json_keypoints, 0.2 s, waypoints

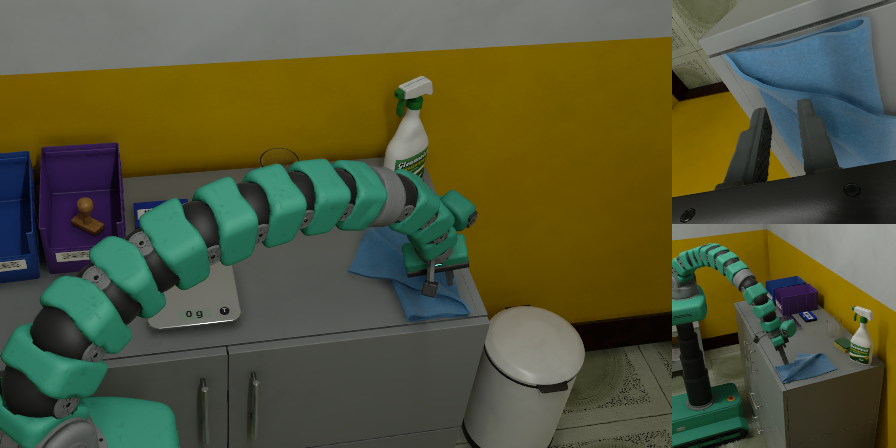R 389 -701 79, 21 -30 -93, 15 95 -27, 22. Camera -770 -154 1394, 70 -20 -69, -21 -98 8
{"arm": {"points": [363.8, -665.4, 190.3, 386.2, -721.4, 84.5, 392.6, -681.5, 73.0]}}

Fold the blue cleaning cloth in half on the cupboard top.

{"arm": {"points": [394.8, -632.4, 191.8, 411.9, -683.6, 82.6, 424.3, -644.3, 74.2]}}
